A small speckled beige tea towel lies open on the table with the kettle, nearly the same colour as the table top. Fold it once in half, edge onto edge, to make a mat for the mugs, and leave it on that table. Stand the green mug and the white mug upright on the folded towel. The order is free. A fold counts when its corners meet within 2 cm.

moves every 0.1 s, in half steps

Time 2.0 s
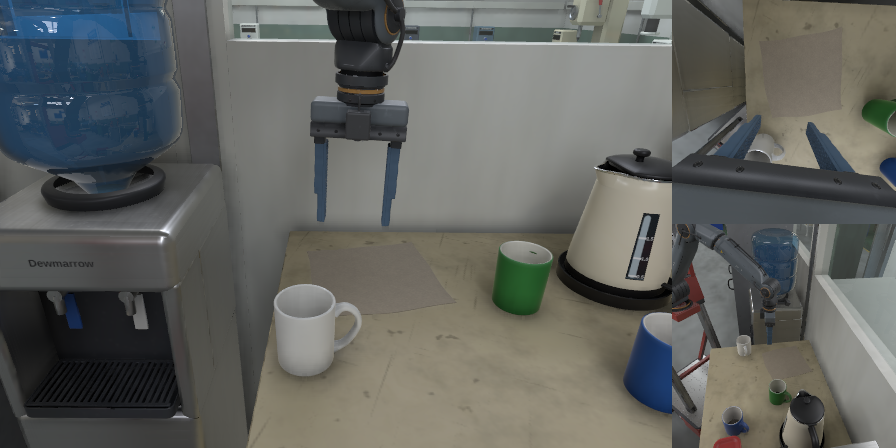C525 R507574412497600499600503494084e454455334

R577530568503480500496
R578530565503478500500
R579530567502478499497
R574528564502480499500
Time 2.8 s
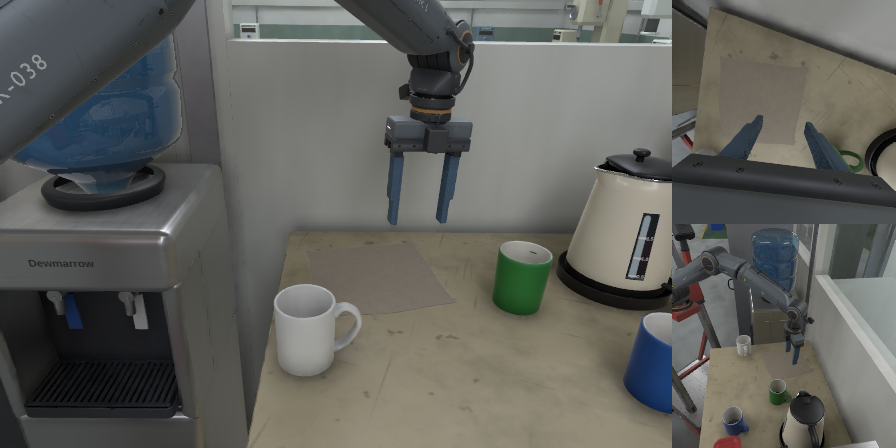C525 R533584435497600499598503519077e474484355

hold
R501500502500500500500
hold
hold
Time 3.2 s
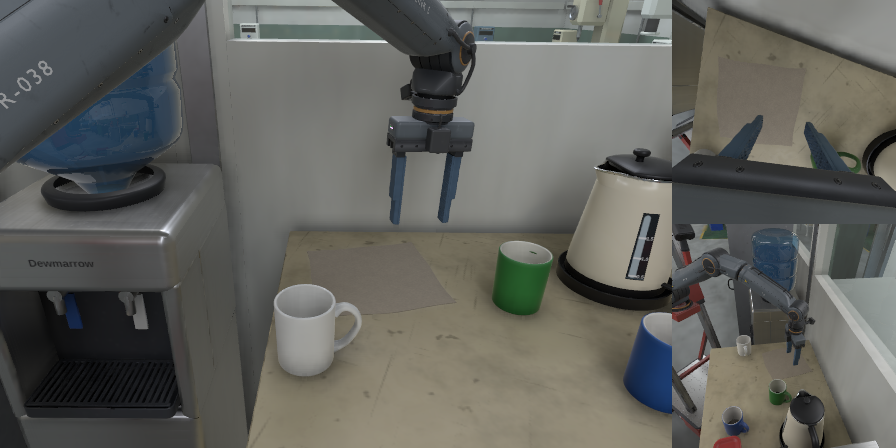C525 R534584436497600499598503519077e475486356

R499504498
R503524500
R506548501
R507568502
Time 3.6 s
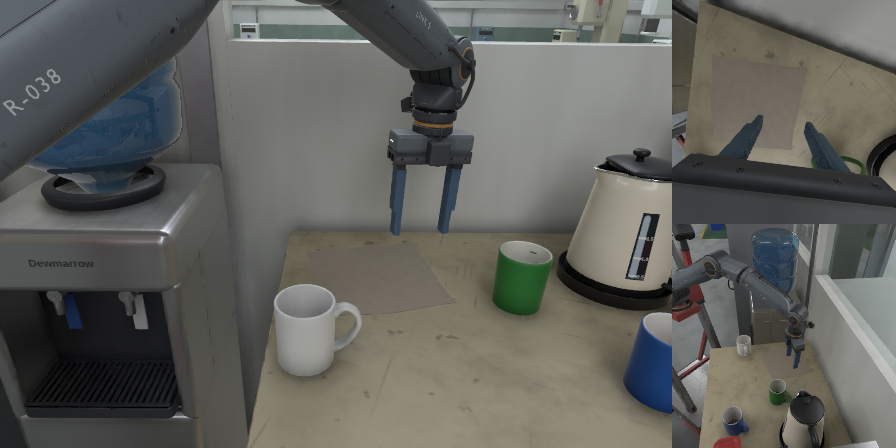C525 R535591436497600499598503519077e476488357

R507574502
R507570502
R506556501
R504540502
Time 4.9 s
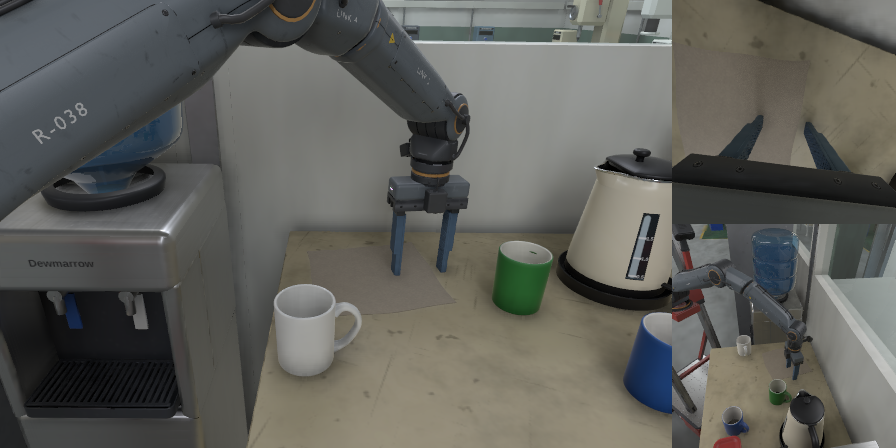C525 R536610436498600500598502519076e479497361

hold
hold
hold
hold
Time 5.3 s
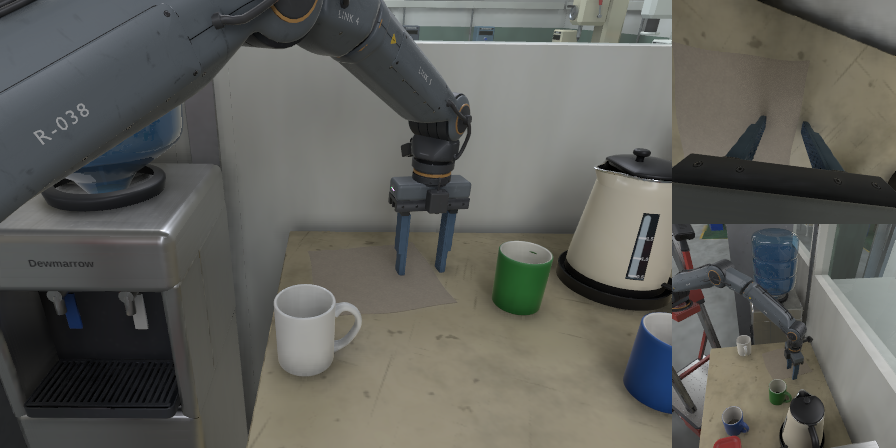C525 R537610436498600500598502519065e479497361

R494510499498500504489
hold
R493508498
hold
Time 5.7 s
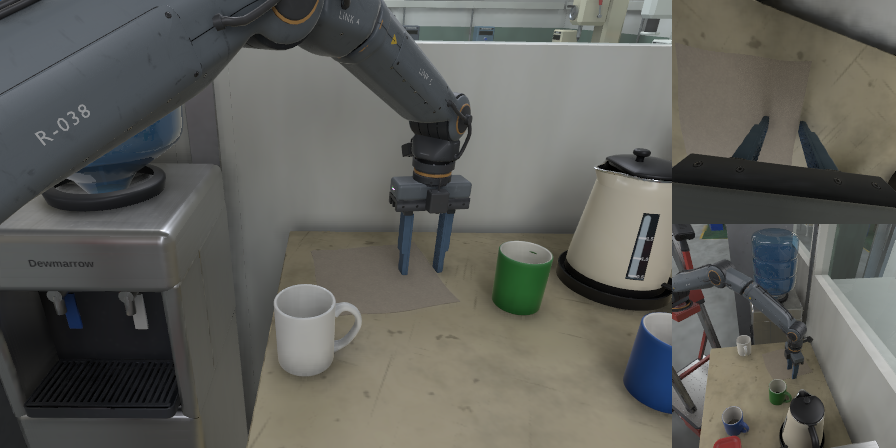C525 R537610436498600500598502519055e480497361

R493508498500498503490
hold
R496508498498500504497
hold
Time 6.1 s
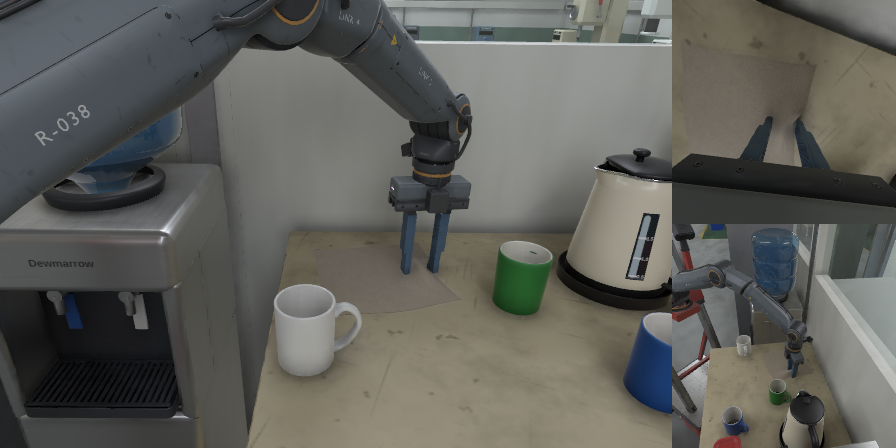C525 R537610436497600500598503519042e480497361

R496508498498500501490
hold
R496508498498500501490
hold
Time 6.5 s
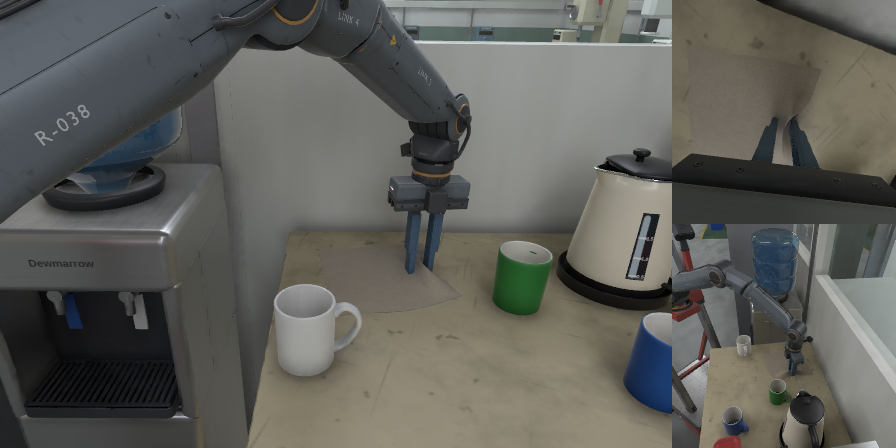C525 R536610436497600499598503519023e479497361

hold
hold
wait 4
R499508498500500500500
hold
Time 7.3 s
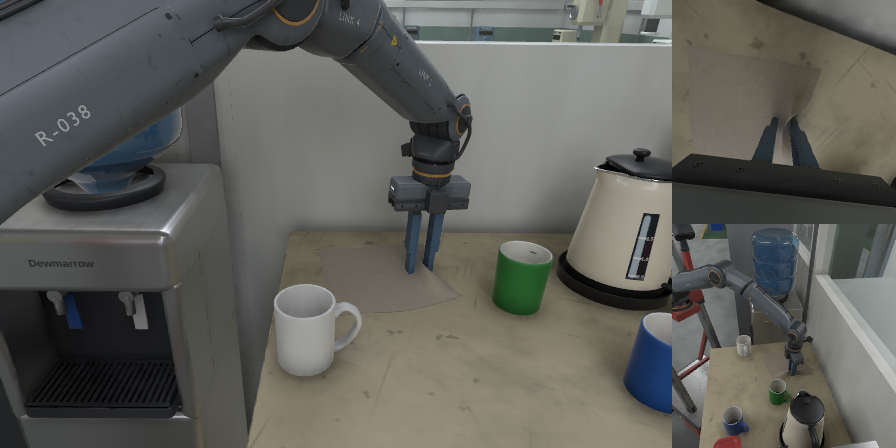C525 R536610436497600500598503519023e480497361

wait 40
R499508498500500500490
hold
hold
hold
hold
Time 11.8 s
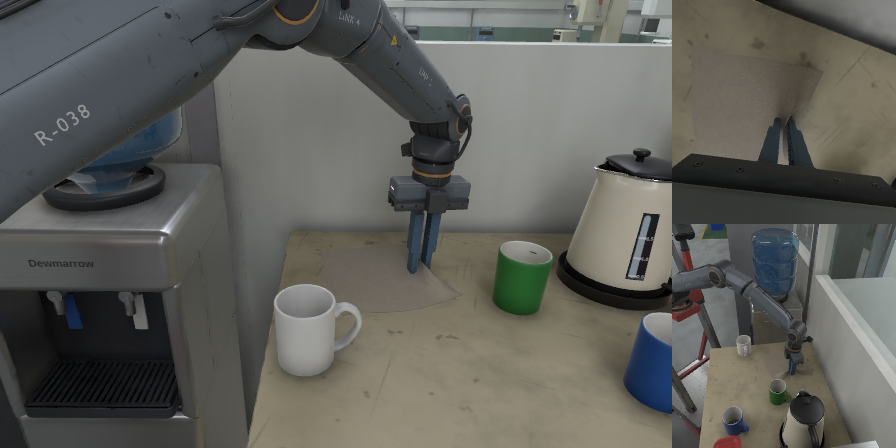C525 R536610436497600500598503519013e480497361

R502508499500500500497
hold
hold
R499508498499500498495
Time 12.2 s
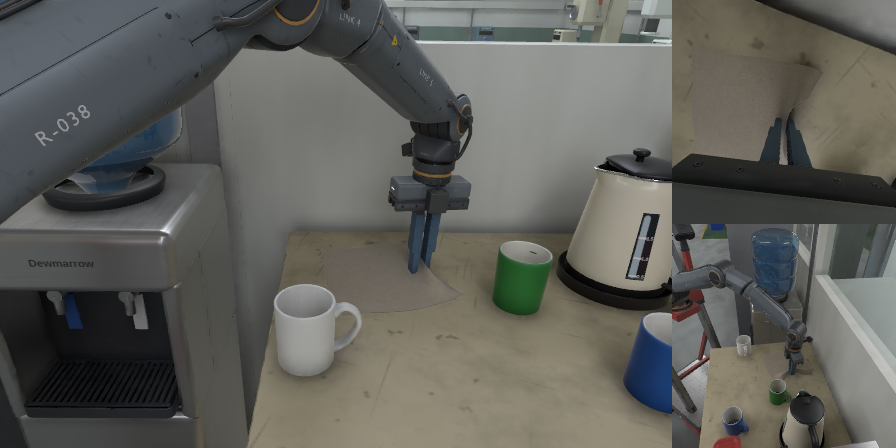C525 R536610436496600500598503519003e480497361

R499508498499500498495
R500506500
hold
R499504498
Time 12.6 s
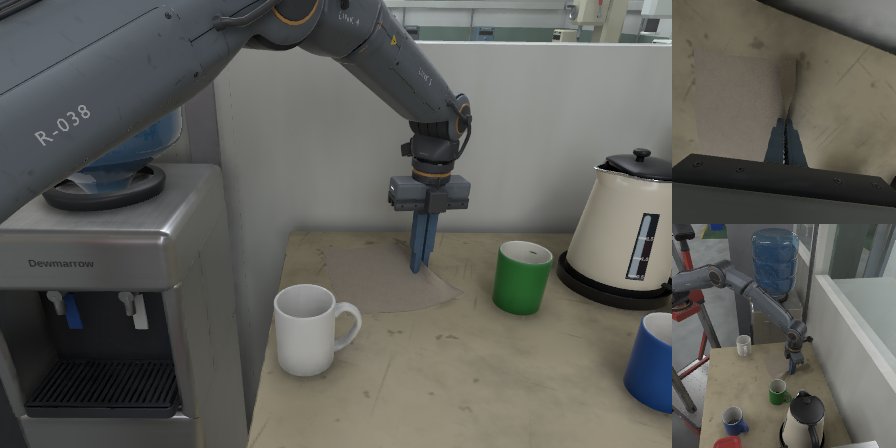C525 R536610436497600500598503519003e479497361

hold
hold
R493482498501500492500
R486460496503500482500
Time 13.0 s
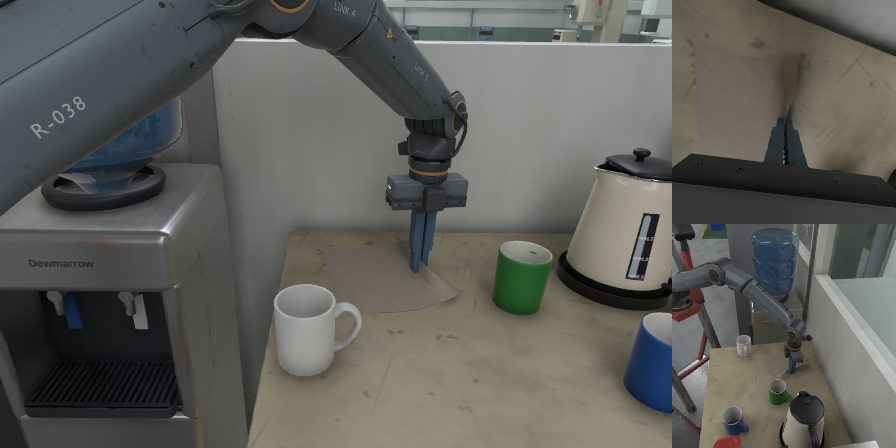C525 R535608436501600500598499519003e478495360

R476446496505498475500
R471454496505498472500
R461460494506500469500
R455468490504500471500
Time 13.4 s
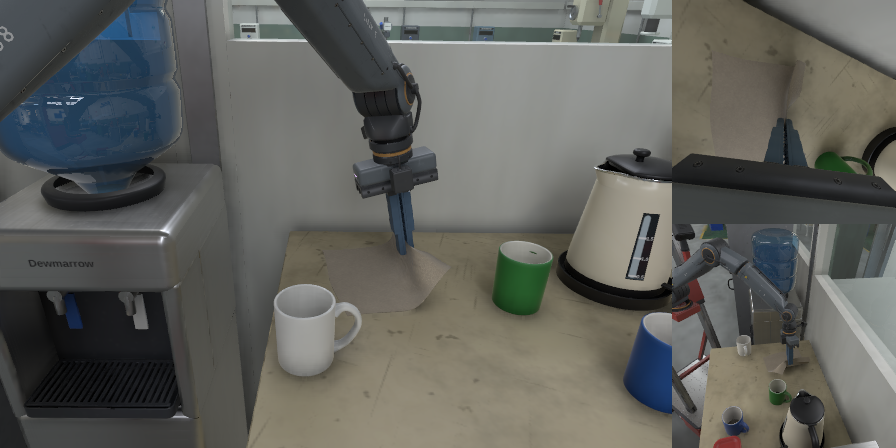C525 R528598435522597505596477519003e466478355

R450482490504500476500
R448494491503500479500
R448510491502500483500
R448520491503500487500
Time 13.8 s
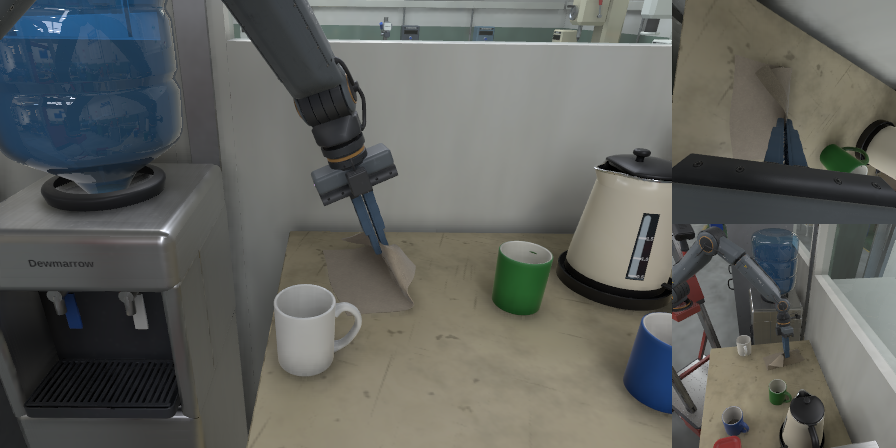C525 R517598432536593507591463518003e455469353

R454528491502500490500
R462526492502500493540
R479518497500500497540
R493506498500500500540
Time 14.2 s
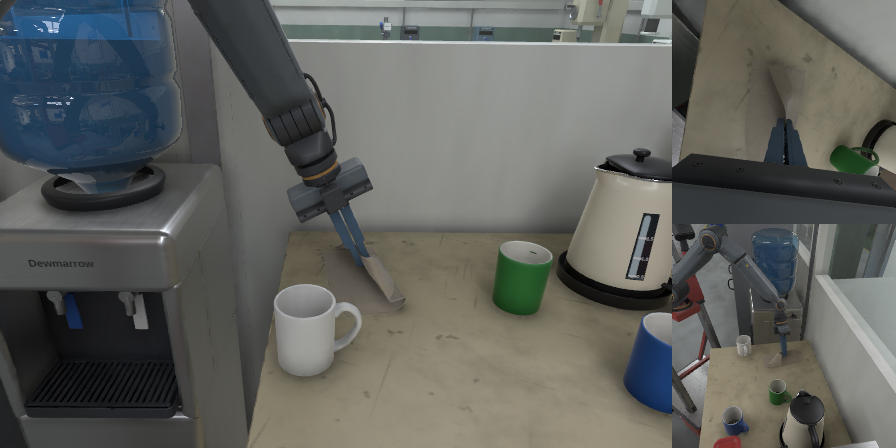C525 R511603431540591508589459518003e451468354

R500500500500500500540
R502500499500500500540
R502500499498500501540
R500500500498500501527
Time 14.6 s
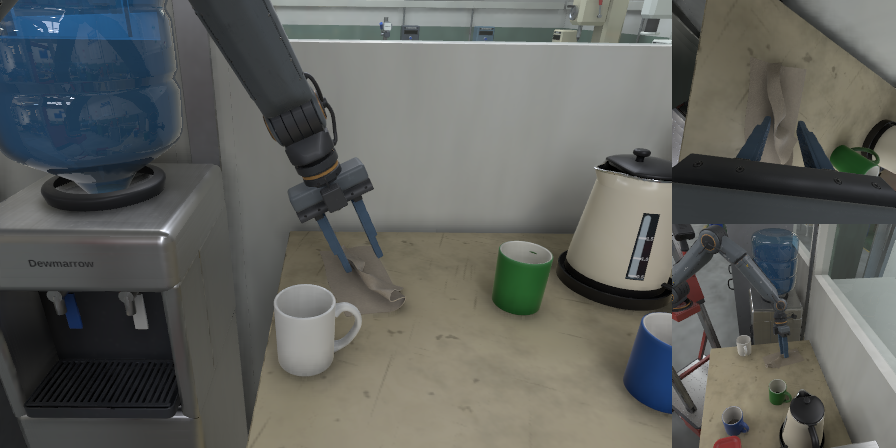C525 R511603431540591508590459518059e451468354

R500500500500500500500
hold
hold
hold
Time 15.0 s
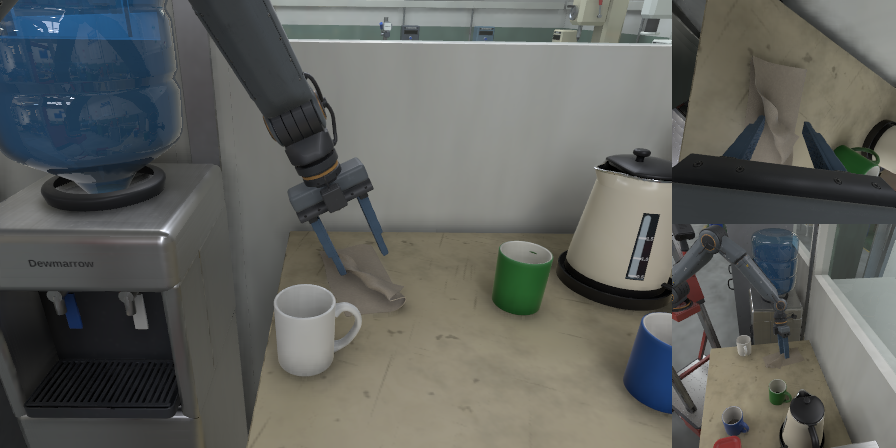C525 R511603431540591508590459518070e451468354

hold
hold
hold
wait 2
R495500497496494508508
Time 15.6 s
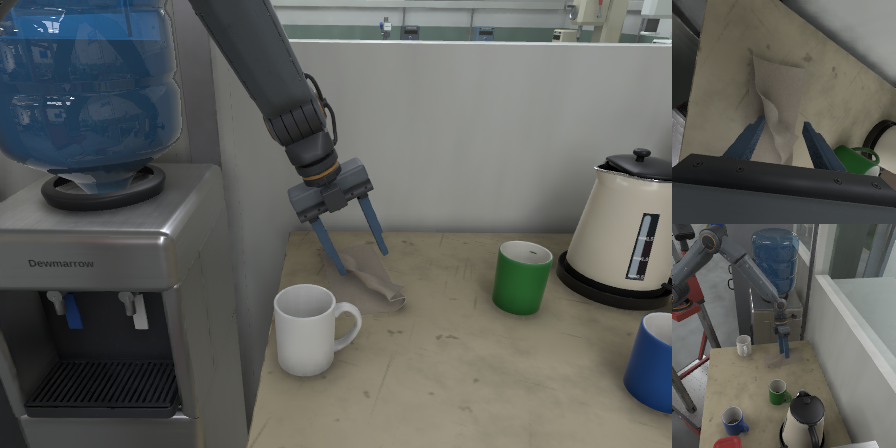C525 R511603431540591508590459518070e451468354

R491498492491486518518
R488498489489480525500
R485500489489478527529
R484498487489478527500
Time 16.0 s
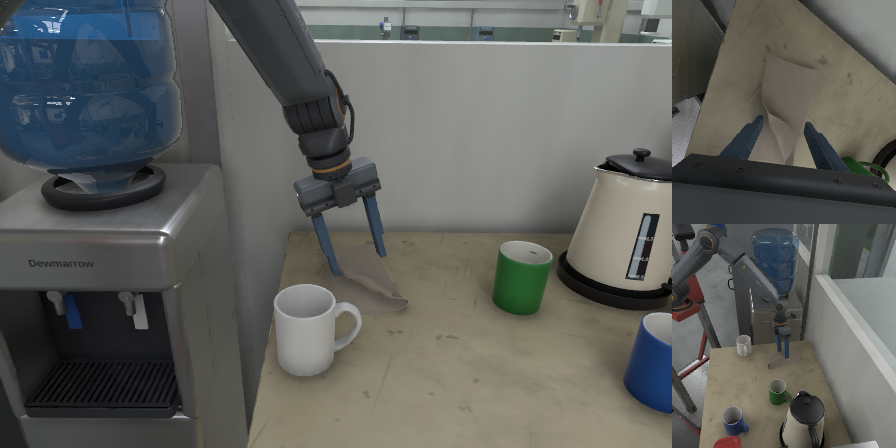C525 R508603429524597505591476532086e455468352

R484498487489478527522
R485500489487478529500
R488504489487478529500
R493510488489478527500
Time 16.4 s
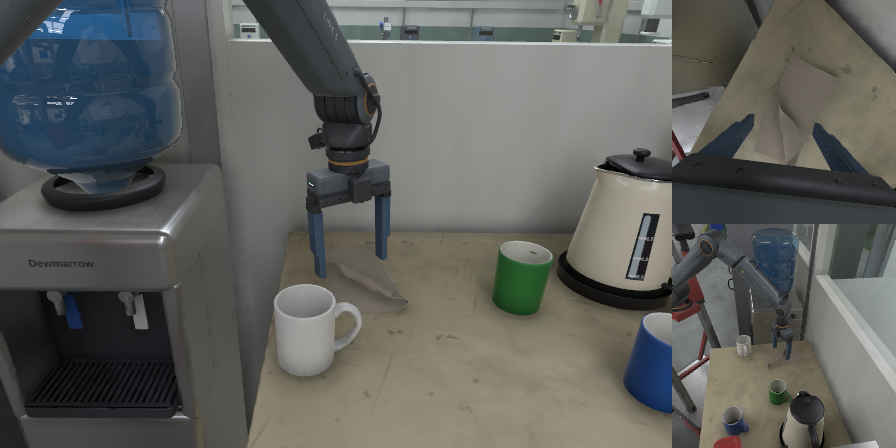C525 R505603427503600499588498548108e460472353

R497516487490478526500
R490518488491484520500
R481512487493490514500
R469502484
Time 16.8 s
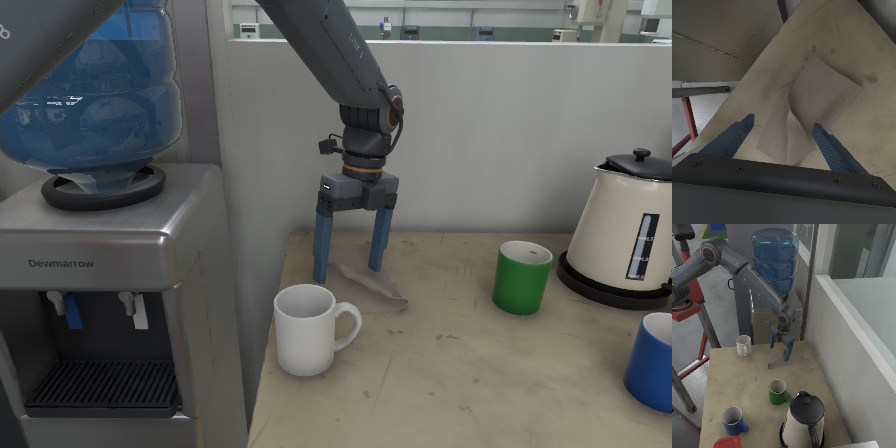C525 R503606424489599492580514558108e465477356

R461498481
R456490479500500500500
R458486478
R458482478
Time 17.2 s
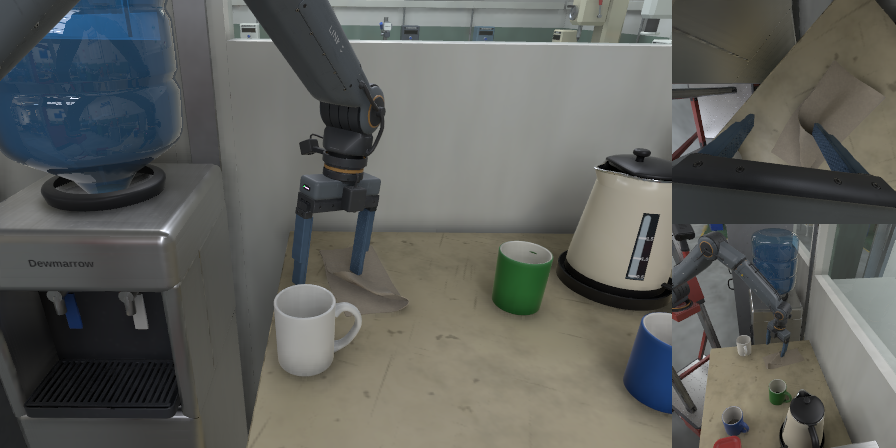C525 R494604420488599491580515559108e460472353

R459480479
R470468483
R483458488500498500500
R506468495498484501500
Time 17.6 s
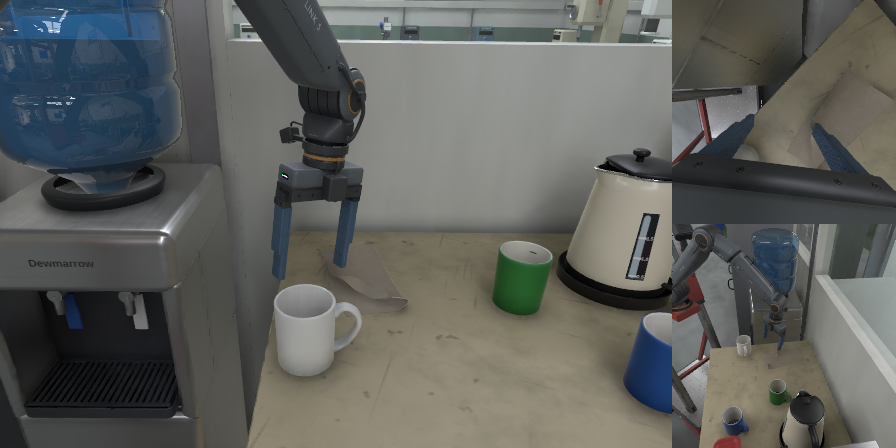C525 R488598416489599492579514559108e455465348

R526488500498470501500
R541504505498464501500
R544504505500462500500
R548506507500462500500
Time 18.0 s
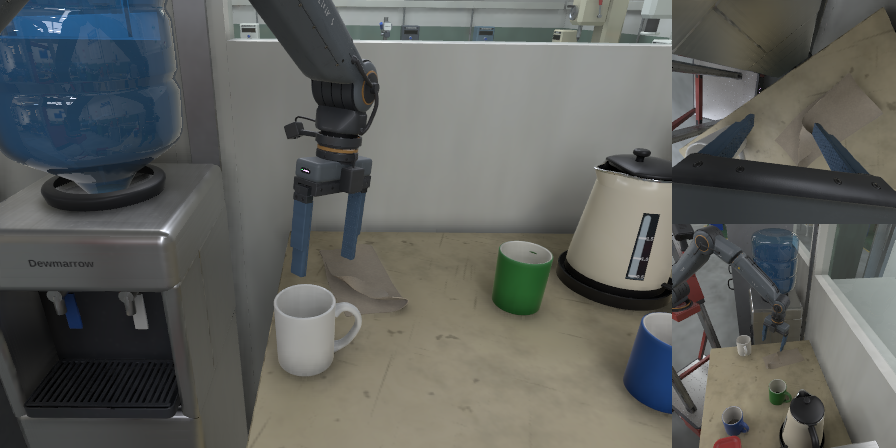C525 R495597417490599488562515577108e458468350

R544506505500464500500
R538506505500470500500
R529504504502478499500
R518502503502488499500
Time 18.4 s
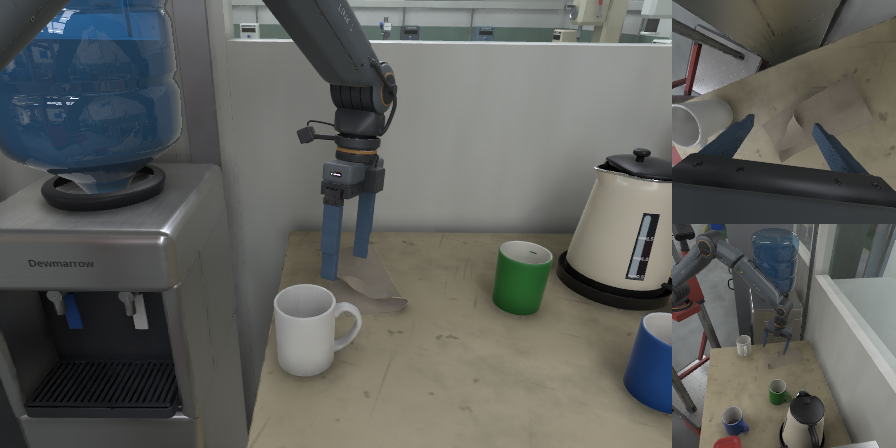C525 R503598418493599487543515589108e462472352

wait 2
R500500500500500500500
hold
R500500503500500500472
R505508512496502501500
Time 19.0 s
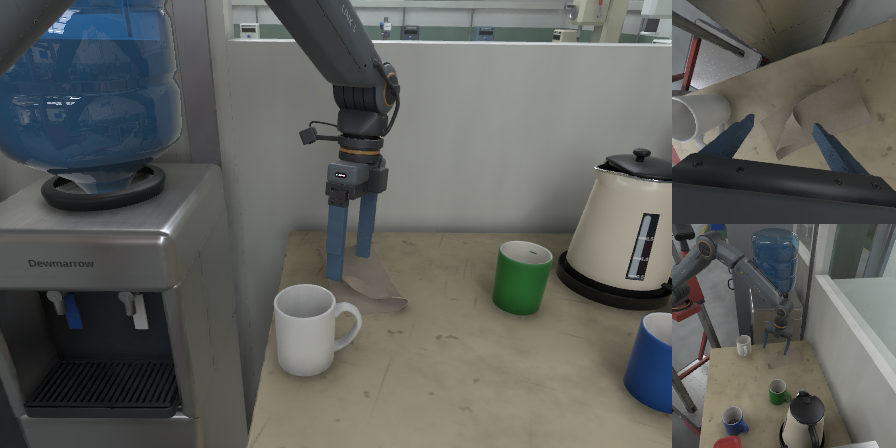C525 R504598418494599487542515590108e462472352

R509516524493504504460
R512526527493506504460
R508528519494504502460
R501532502497504503478
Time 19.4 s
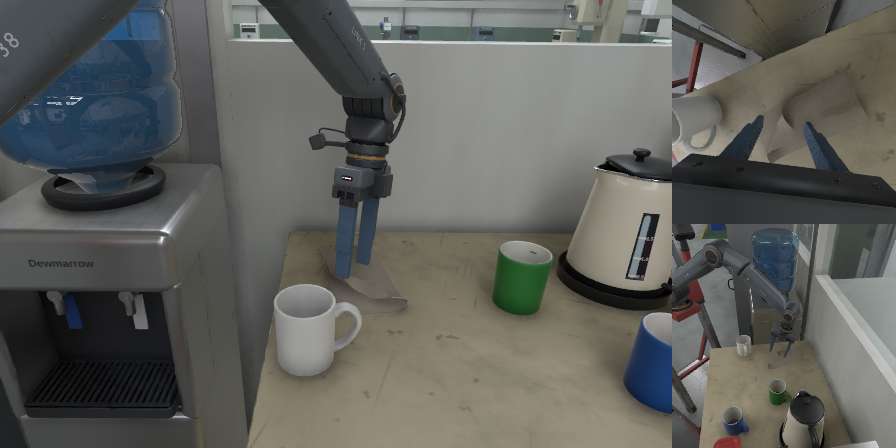C525 R506603423491598482544520587068e465480358

R496530485498502501500
R490518469
R485504460
R487494453500500500500
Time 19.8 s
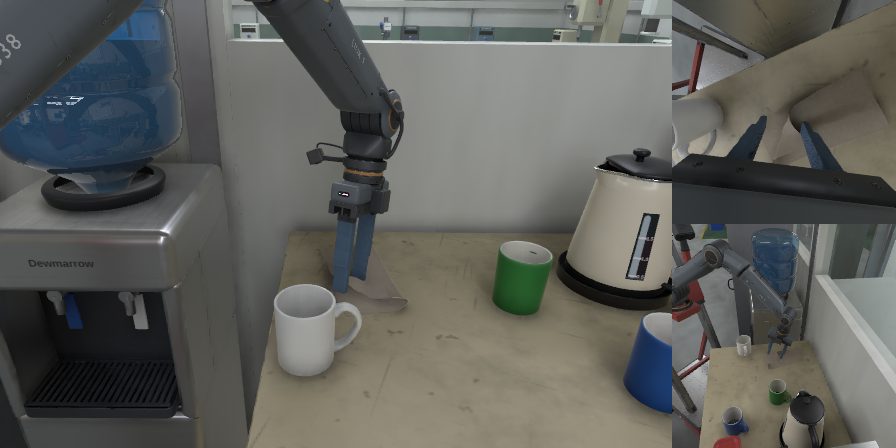C525 R504607417490598481545521587063e465479357

R487494453
R486490455
R484484456
R483482457
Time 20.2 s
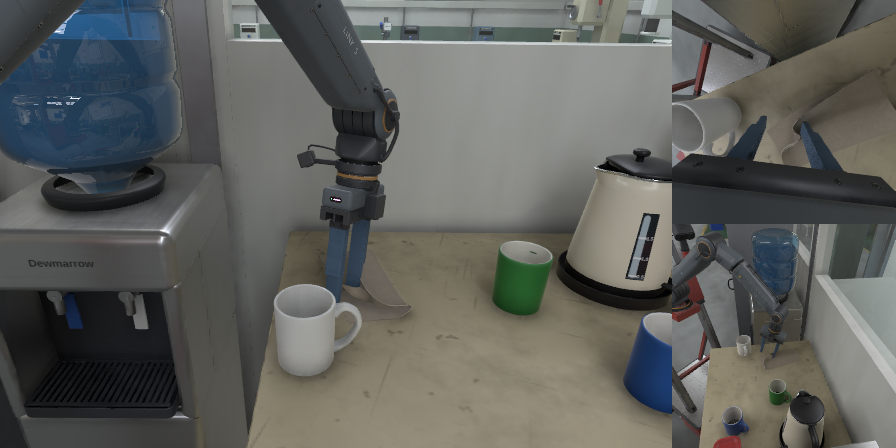C525 R501605407490598481545521587063e463471351

R481480458
R485464466
R491448479500502500500
R500442503502510499500
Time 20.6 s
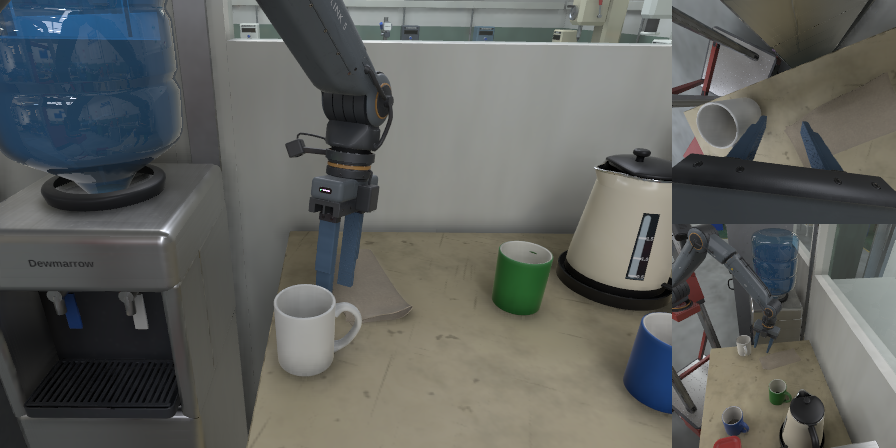C525 R498597400490598481545521587063e459464344

R509448524505518496500
R520458543506526492500
R526468554508532491500
R529474559511534491500
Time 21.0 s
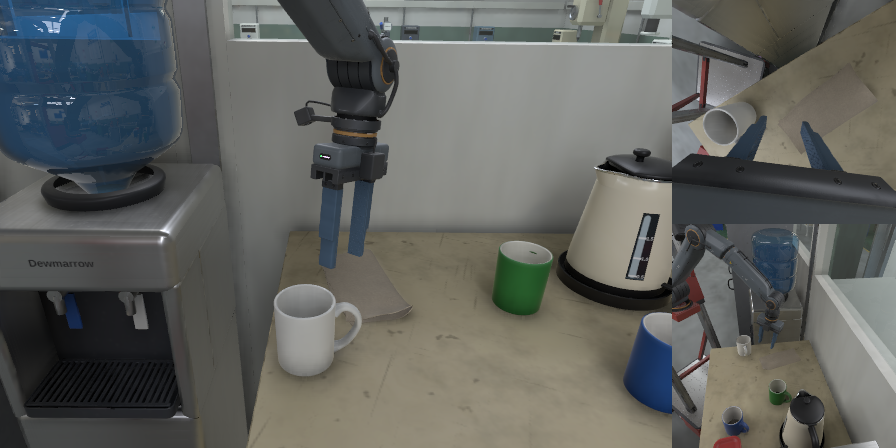C525 R501588408492599488561515578063e458462343

R529474559511534491500
R527474561509534490500
R527476558509534490500
R524478550509530492500
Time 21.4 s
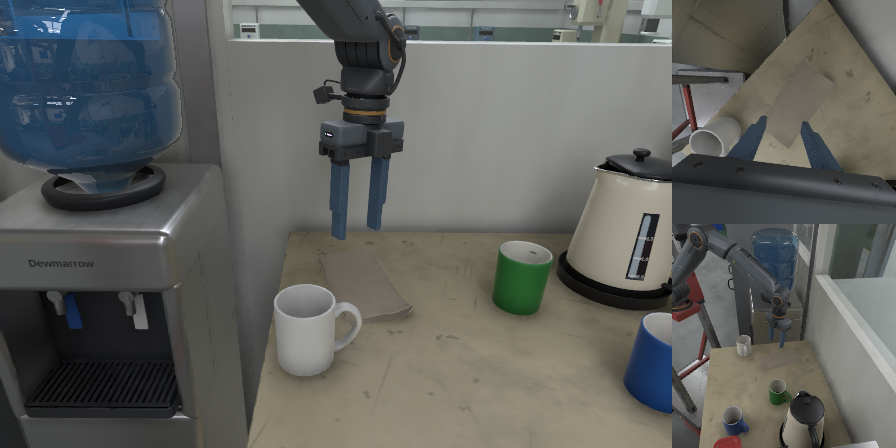C525 R507582421497600496580505560063e459464345

R519484539508522494500
R509492521505512496500
hold
hold
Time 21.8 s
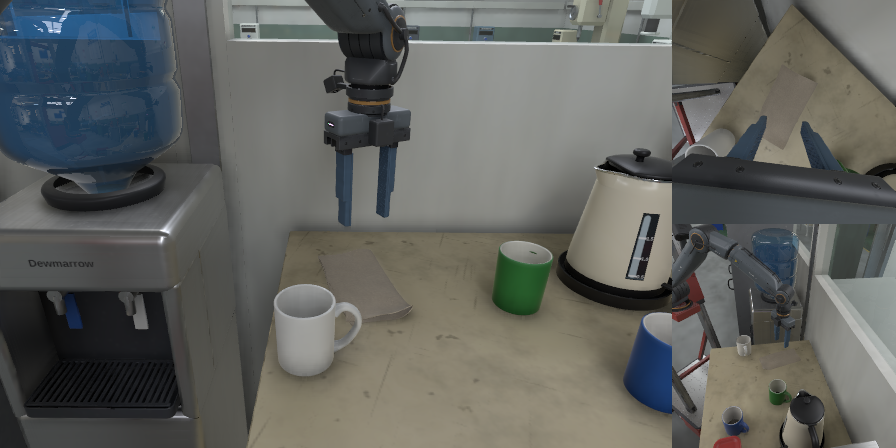C525 R510580426500600500586500552063e459465346

hold
R523500494500506500506
R549500490500516500517
R575502484500524500500
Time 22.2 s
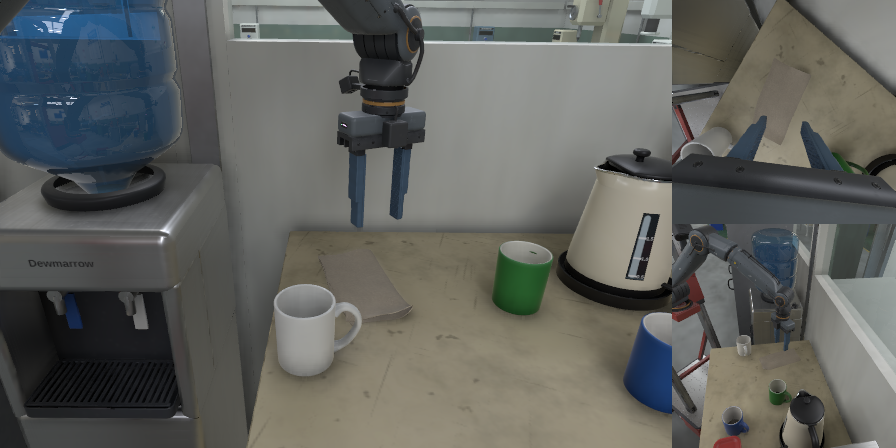C525 R517580425500600500589500545063e462466346

R587502480500530500528
R599504475500534500500
R600504477502534499518
R601504478499534498500
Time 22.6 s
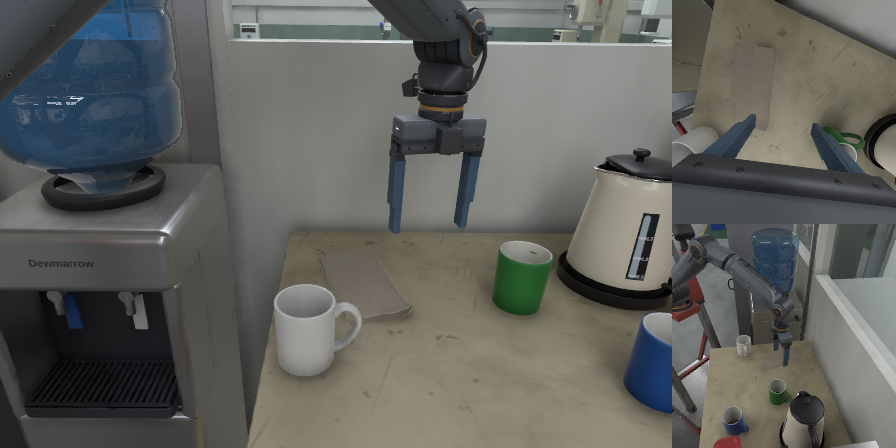C525 R538581420499600500598501521102e472473346

R601502478499534498510
R601504478499534498500
R600502477502534499510
R594504479502532499500
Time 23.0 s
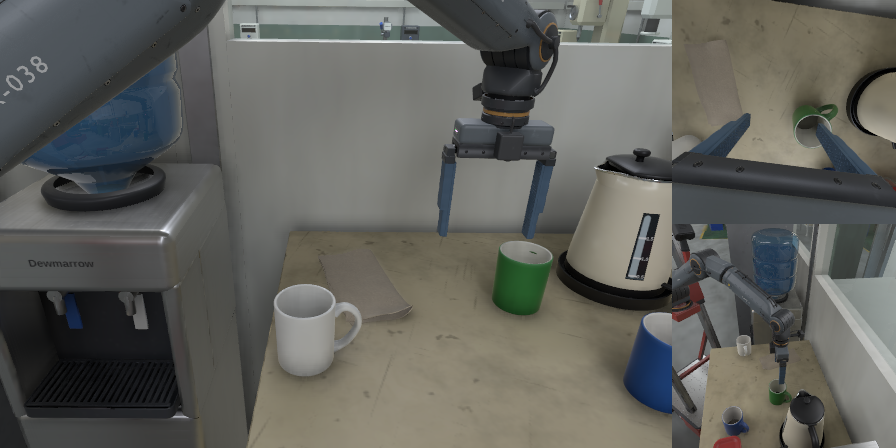C525 R559581415499600500600501496122e484483346

R587502480499530498504
R567502486499522498500
R544502490502514499500
R522500495502508499500
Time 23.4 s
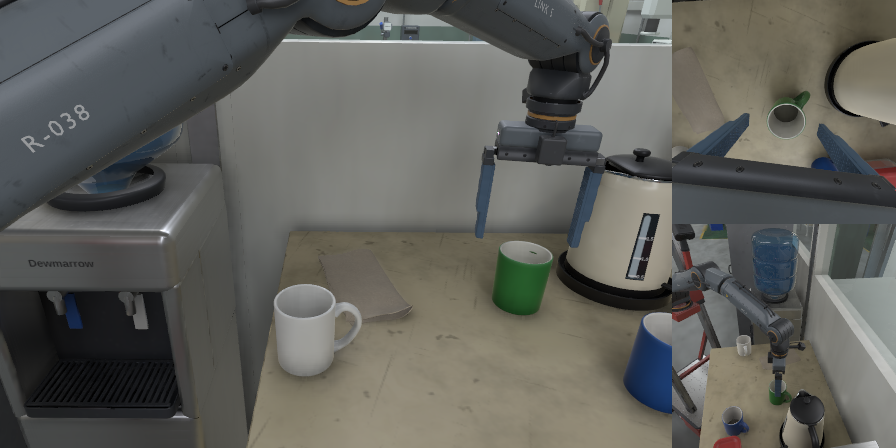C525 R572581412500600501598501481126e492494346

hold
hold
hold
hold
hold
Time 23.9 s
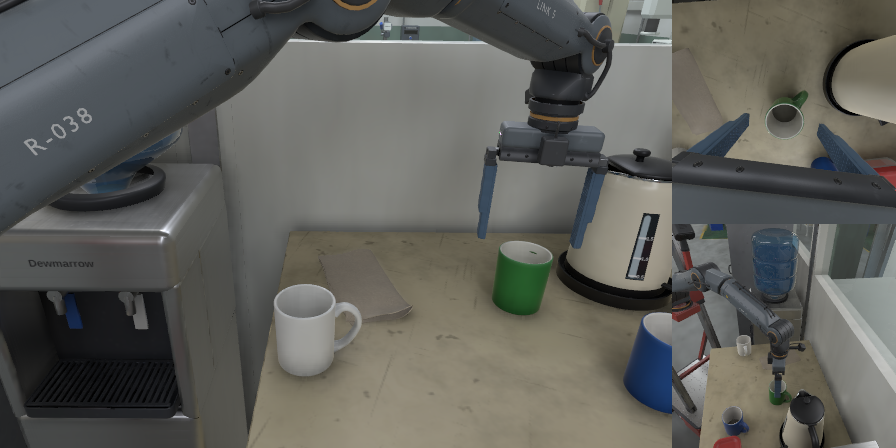C525 R572581412500600500598500481126e493494346

R502522499
R502544496
R502558496
R499556498
